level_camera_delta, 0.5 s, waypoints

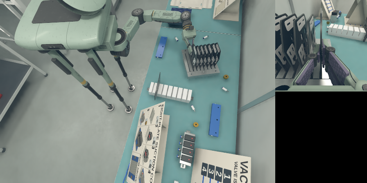R 259 845 640, 8 26 -96, -100 -1 -9, 2. Base. Camera 947, -12 91 39, 99 13 0

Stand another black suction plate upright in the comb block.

R500510500501500500498 B500500500
